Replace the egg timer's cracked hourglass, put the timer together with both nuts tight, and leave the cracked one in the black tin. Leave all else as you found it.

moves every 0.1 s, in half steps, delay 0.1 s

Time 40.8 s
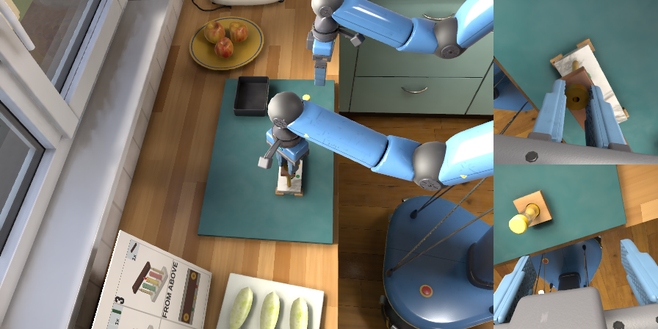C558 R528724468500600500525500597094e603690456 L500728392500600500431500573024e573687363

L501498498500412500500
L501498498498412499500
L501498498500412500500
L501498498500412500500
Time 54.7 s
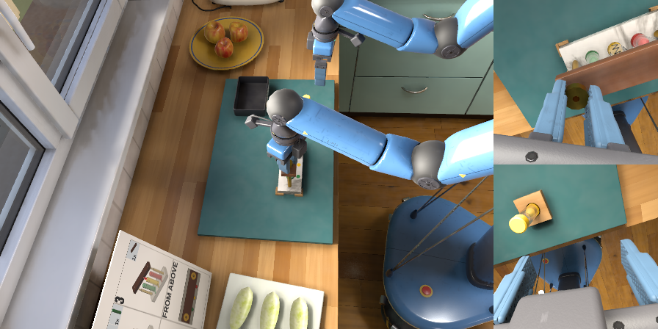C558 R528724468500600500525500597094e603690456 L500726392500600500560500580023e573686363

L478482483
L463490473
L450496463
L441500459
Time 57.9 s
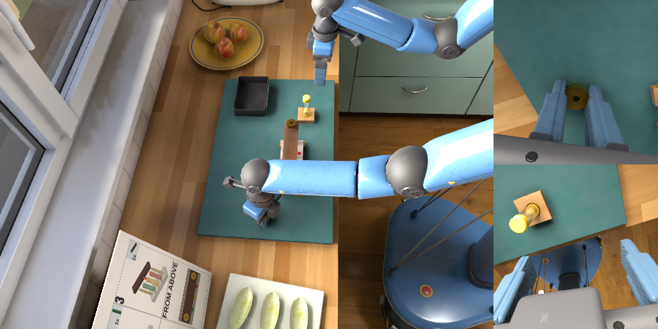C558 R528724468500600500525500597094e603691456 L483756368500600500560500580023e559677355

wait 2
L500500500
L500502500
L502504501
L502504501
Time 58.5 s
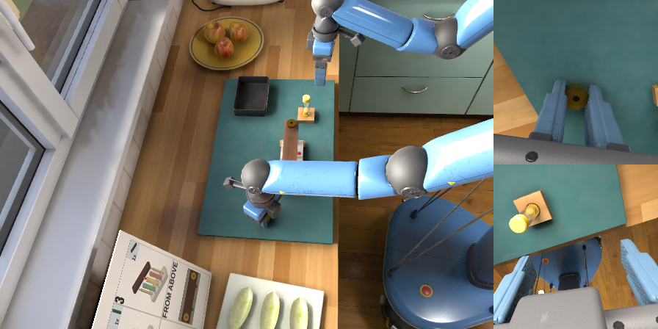C558 R528724468500600500525500597094e603691456 L483757368500600500560500580023e559677355

L502504501
L500504500
hold
hold
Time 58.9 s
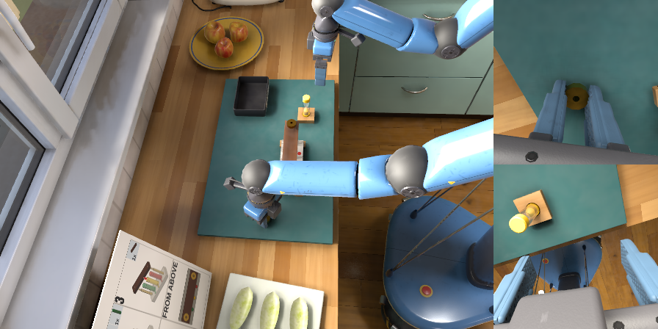C558 R528724468500600500525500597094e603691456 L483757369500600500560500580023e559677355

L500504500500500500500
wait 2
L500502500
L500500500
hold
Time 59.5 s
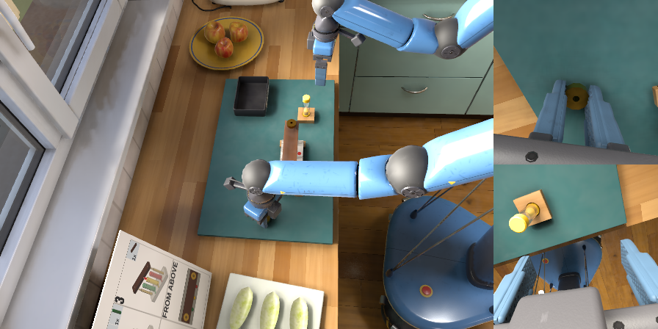C558 R529724468500600500525500597094e603691456 L483757369500600500560500580023e559677355

L501498498
hold
hold
hold
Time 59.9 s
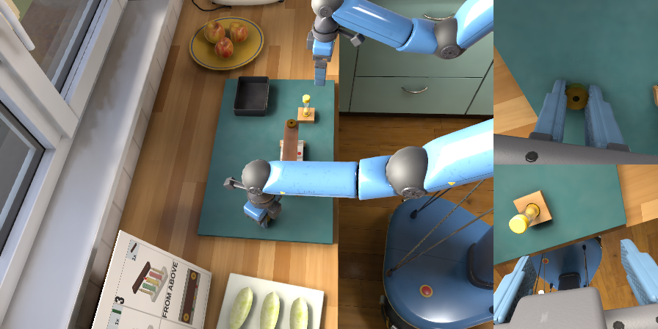C558 R528724468500600500525500597094e603691456 L484757368500600500560500580023e560678355

hold
L500500500500500500517
hold
hold
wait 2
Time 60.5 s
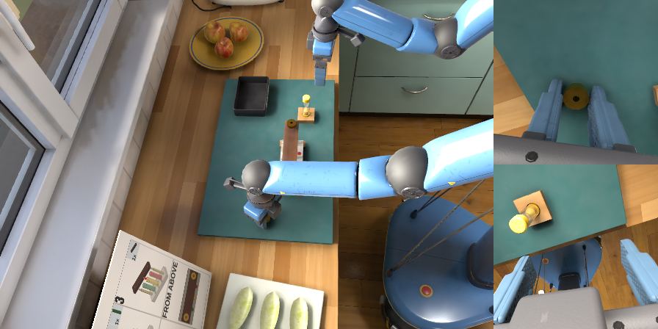C558 R528724468500600500525500597094e603691456 L484757368500600500560500580030e560678355

hold
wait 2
R495498491500506500476 L499486502
R489496479500512500500 L499470502
R483496466500518500500 L503454500500504500500
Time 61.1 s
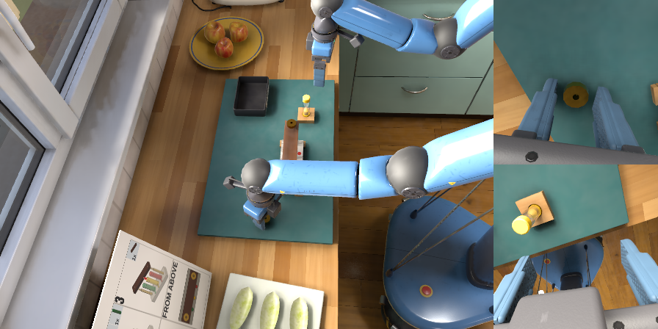C558 R528724467500600500527500596094e603691456 L483756368500600500560500580040e560678355

R479498458500526500500 L506444499500508500516
R475496450500530500500 L506440499500520500500
R470492444500532500500 L507442501500530500500
R469492443500532500500 L508450503500534500500
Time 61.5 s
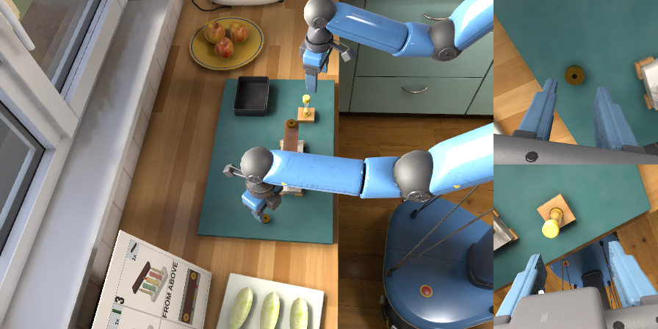C558 R522723457500600500547500588070e599689452 L484743369499600500569501573041e563681355

R466494443499534502500 L508458503500536500500
R467496444499534502500 L507464501500534497500
R469494445500532500500 L507468501500530497500
R469494448500530500500 L504474501500524500500
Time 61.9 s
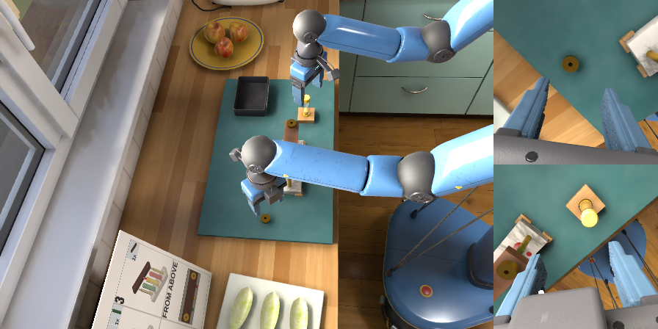C558 R515722444500600500568500574070e593684447 L486734369500600500585500552056e565682355

R472494455499526502500 L502482501500516500500
R480494464499520502500 L502490501500508500500
R486496476500514500500 L502496501
R494498488500508500500
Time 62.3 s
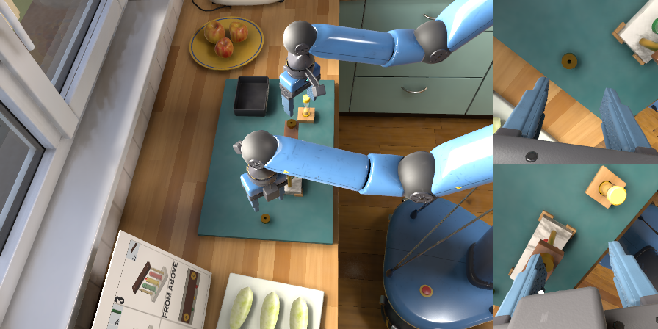C558 R510721435500600500580500560070e588680443 L486730369499600500590500543056e565682355

hold
hold
hold
hold
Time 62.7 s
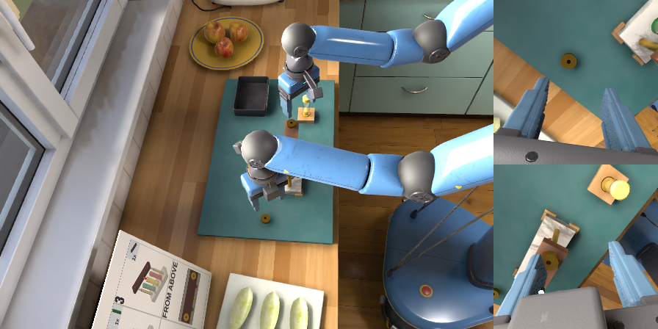C558 R509721434500600500581500558070e587679442 L486730369500600500590500543056e565682355

R500502500500506500474
R500502497500514500500
R498502496500520500500
R498502496500526500500
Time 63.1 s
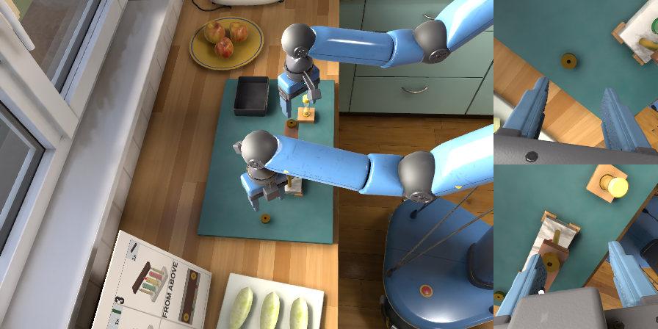C558 R509721433500600500585500552070e587679442 L486730369500600500590500543056e565682355

R498502493500532500500
R498502493500536500500
R497502495500536500500
R495502493500536500500
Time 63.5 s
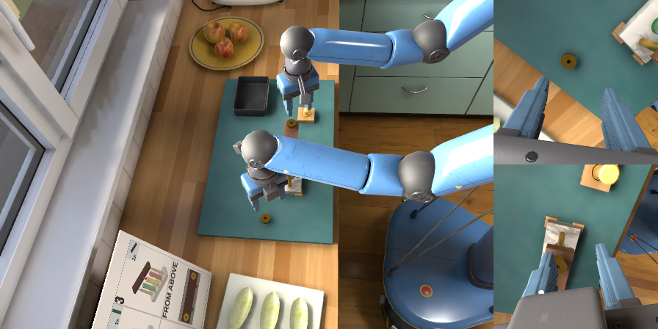C558 R509722432500600500596500529044e587678441 L486730369500600500590500543056e565682355

R496502492500536500500
R498504493500536500500
R498502493499536502500
R498502493499536502500
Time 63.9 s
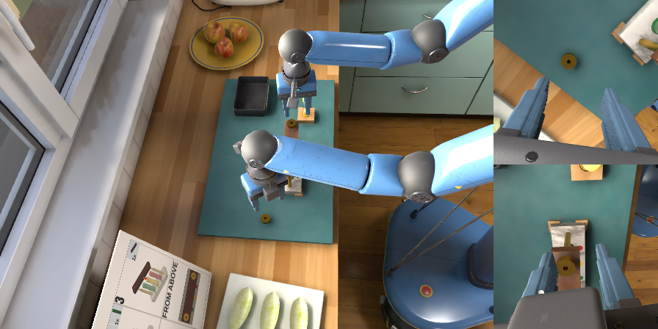C558 R508723431501600500600499505044e586677441 L486731369500600500590500543056e565682355

R498502493500536500500
R497502495500536500500
R495502493500536500500
R495502493500536500500
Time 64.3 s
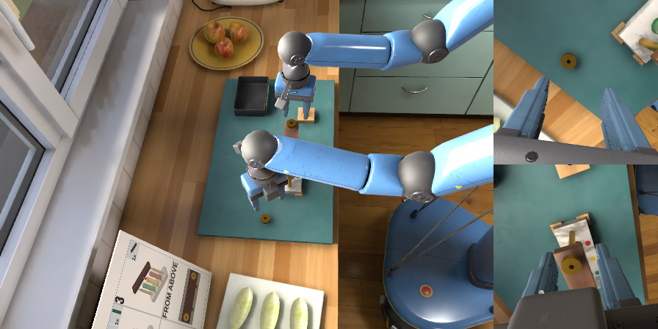C558 R507723429500600500596500474044e585677440 L486730369500600500590500543056e565682355

R497502495500536500500
R498502496500536500500
R499502494500536500500
R498502493500536500500
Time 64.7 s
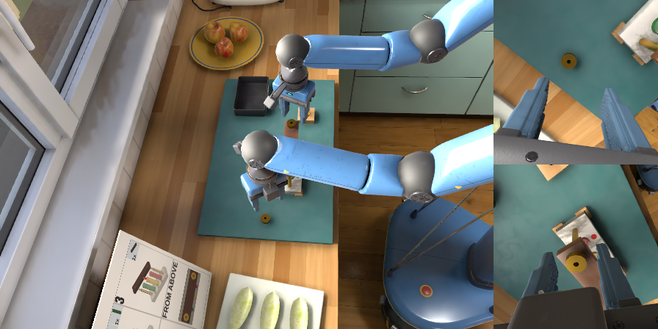C558 R506724428500600500585500448044e584676440 L486731369500600500590500543056e565682355

R496502492500536500500
R496502492502536501500
R496502492502536501500
R497502495500534500500
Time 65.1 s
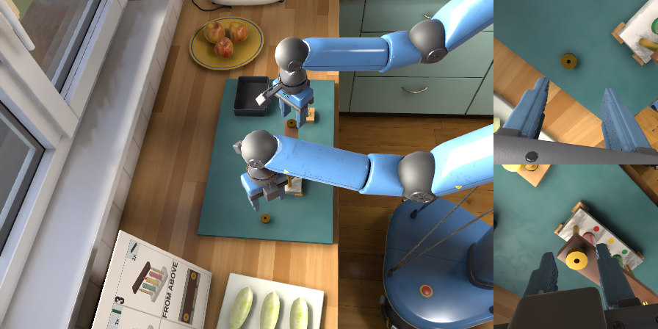C558 R505725426500600500567500426044e584675439 L486730369500600500590500543056e565682355

R497500495500532500500
R498500496500530500500
R498500496500522500500
R500502497500516500500
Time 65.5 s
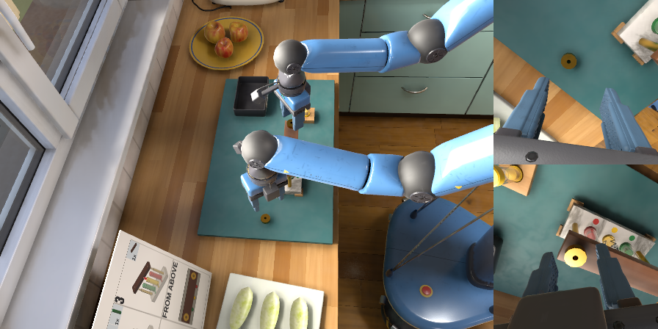C558 R505725425500600500548500412044e583674438 L486730369500600500590500543056e565682355

hold
R500500500
hold
hold
R502504501500500500491
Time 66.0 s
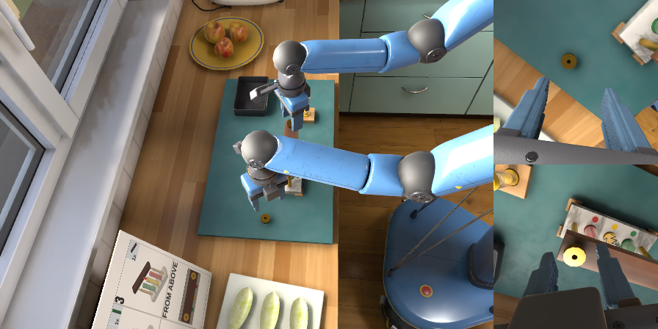C558 R504725425500600500543500410044e583674438 L486730369500600500590500543056e565682355

R500510500
R500514500
R500516500
R499514502
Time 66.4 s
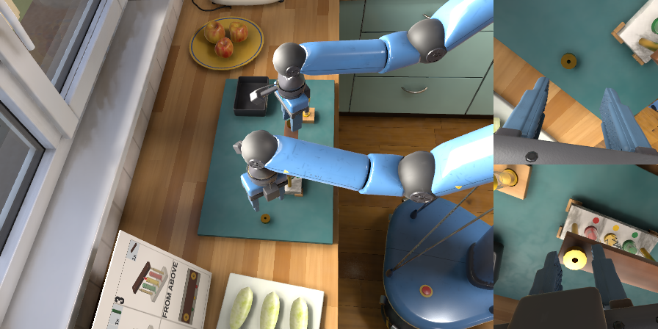C558 R504727425500600500543500410035e583674438 L486730369500600500590500543056e565682355

R500512503
hold
hold
hold
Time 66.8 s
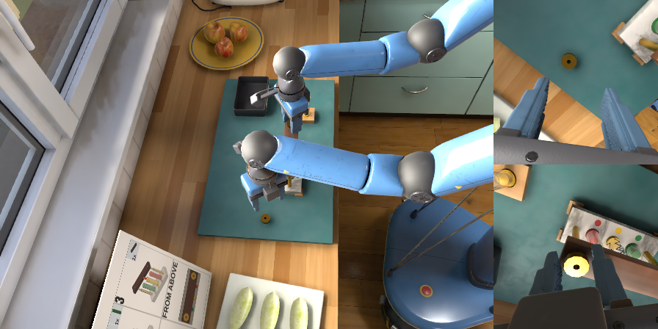C558 R504730426500600500543500410035e583674438 L486731369500600500590500543056e565682355

R501500498500500500465
hold
hold
hold
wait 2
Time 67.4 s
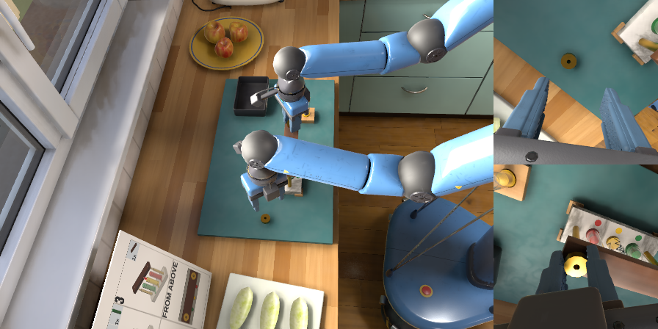C558 R504730426500600500543500410025e583674438 L486730369500600500590500543056e565682355

hold
hold
R500498500500488500500
R500498500500472500500
R500498500500456500500
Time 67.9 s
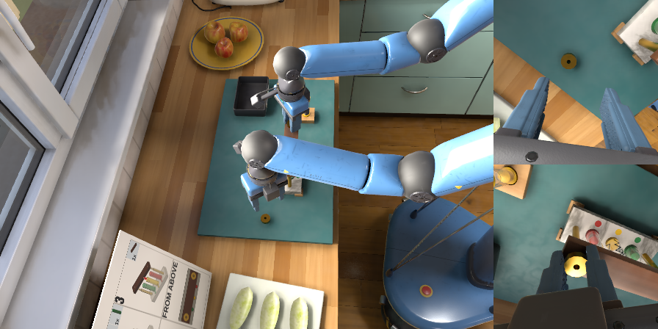C558 R504730426500600500549500413024e583674438 L486731369500600500590500543056e565682355

R500498500500442500500
R500498500500428500500
R501498498500418500500
R501498498498414499500
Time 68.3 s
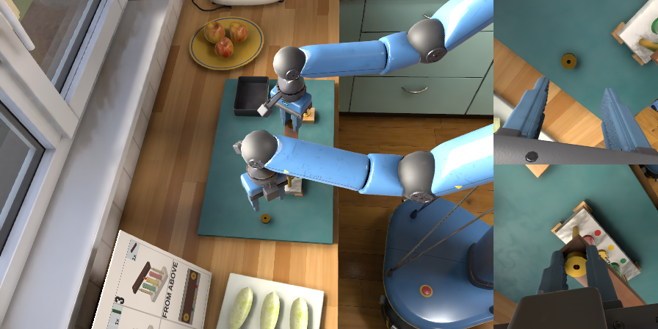C558 R504730426500600501584500446024e583674438 L486731369500600500590500543056e565682355

R501498498498412499500
R501498498500412500500
R501498498500412500500
R501498498500412500500
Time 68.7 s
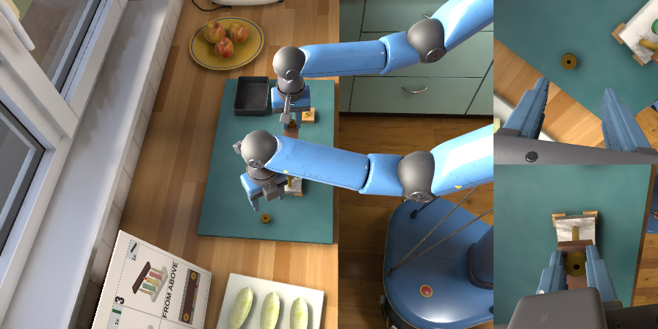C558 R504730426500600500600500501024e583674438 L486731369500600500590500543056e565682355

R501498498500412500500
R503498500500412500500
R503498500500412500500
R503498500498412499500
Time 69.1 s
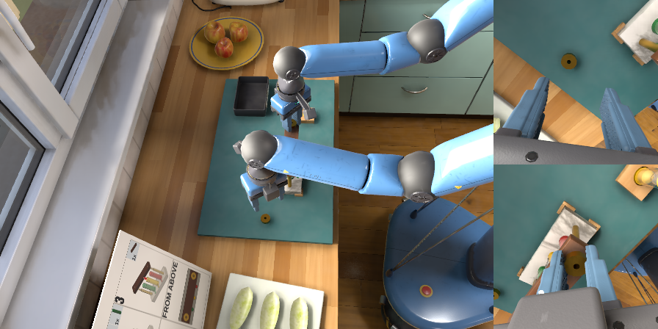C558 R504730425500600500572500570023e583674438 L486731369500600500590500543056e565682355

R502498501498412499500
R502498501500412500500
R502498501500412500500
R502498501500412500500
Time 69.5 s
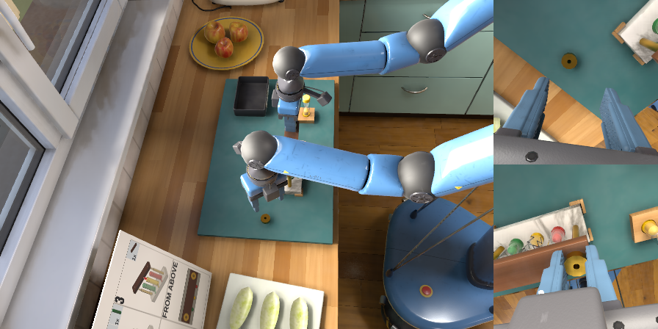C558 R504730425500600500512500599023e583674438 L486731369500600500590500543056e565682355

R502498501500412500500
R502498501500412500500
R500498503500412500500
R500498503500412500500
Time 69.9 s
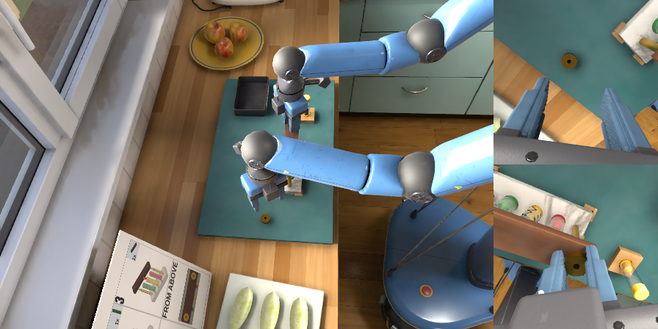C558 R504730425500600500448500585023e583674438 L486731369500600500590500543056e565682355

R500498503500412500500
R500498503500414500500
R502498501500414500500
R502498501500412500500
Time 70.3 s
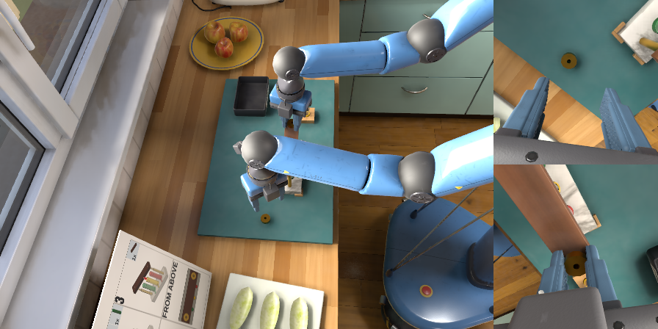C558 R504730425500600500406500534023e583674438 L486731369500600500590500543056e565682355

R500498503500412500500
R500498503500412500500
R500498503500412500500
R500498503500412500500
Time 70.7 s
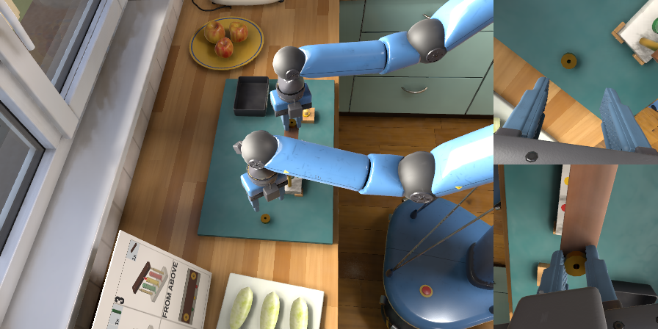C558 R504730425500600500403500476023e583674438 L486730369500600500590500543056e565682355

R499498502500412500500
R500498500500412500500
R502498501500414500500
R502498501500424500500
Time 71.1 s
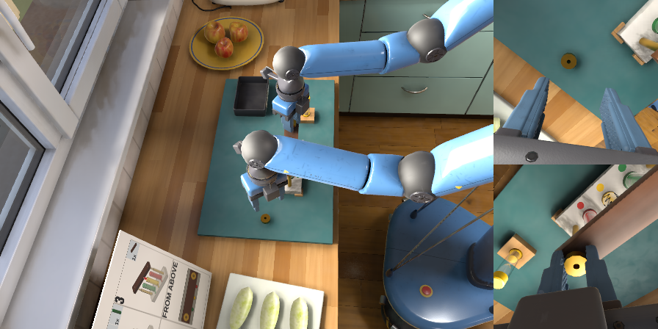C558 R504730425500600500446500416023e583674438 L486730369500600500590500543056e565682355

R500498500500436500500
R500498500500450500500
R500498500500464500500
R500498500500482500500
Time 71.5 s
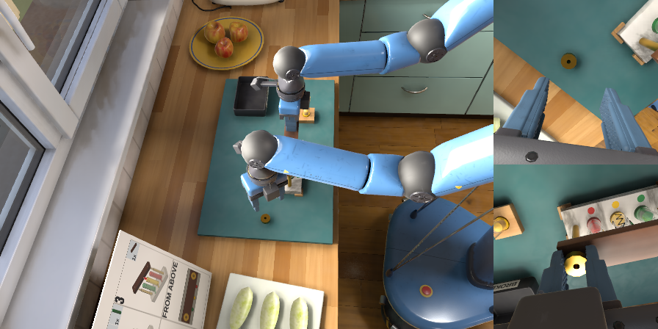C558 R504730426500600501487501401023e583674438 L486730369500600500590500543056e565682355

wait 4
R500496500
hold
hold
R501496498499500502514
R501496498499500502512
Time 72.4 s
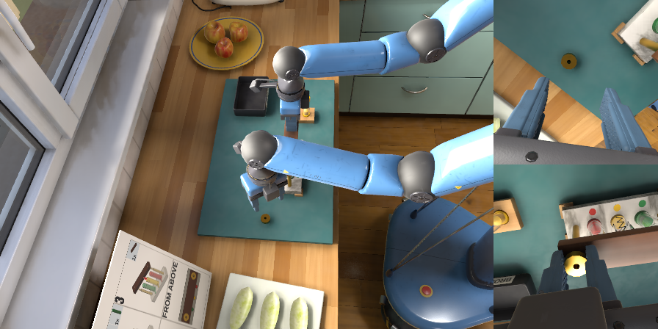C558 R504730426500600501492501400023e583674438 L486731369500600500590500543056e565682355

hold
hold
hold
hold
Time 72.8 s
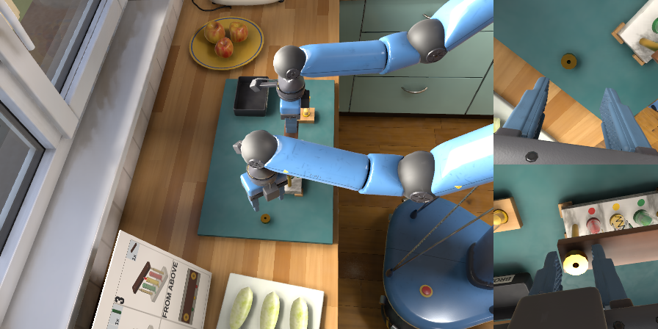C558 R504729425499600500492500400035e583674438 L486730369500600500590500543056e565682355

hold
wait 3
R502500501
hold
hold
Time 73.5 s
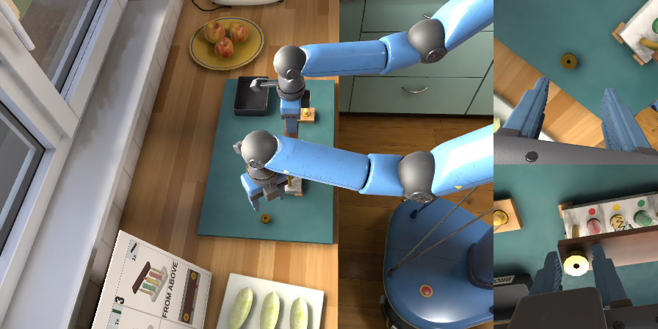C558 R504729426500600500492500400035e583675438 L486731369500600500590500543056e565682355

hold
R500500500500516500500
R501500498500534500500
R500500500500552500500
R502500501500568500500
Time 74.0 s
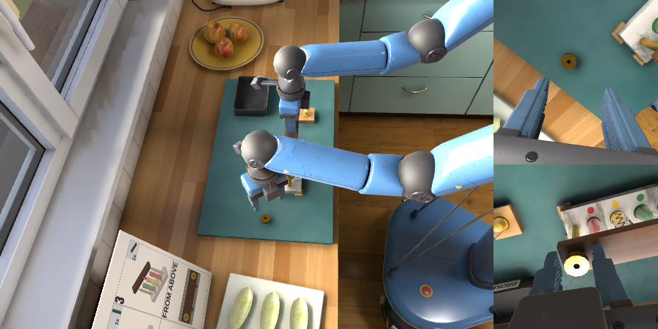C558 R504729425500600500480500402035e583675438 L486731369500600500590500543056e565682355

R502500501500586500500
R500500500500600500500
R500498500500606500500
R500498500500608500500
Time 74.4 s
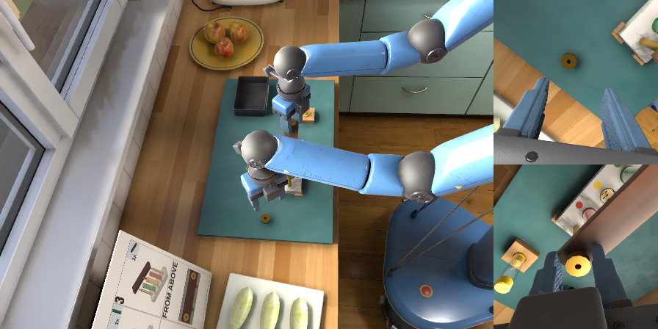C558 R504730426500600500425500433035e583675438 L486730369500600500590500543056e565682355

R500500500500608500500
R500500500500606500500
R500498500500606500500
R501498498500606500500
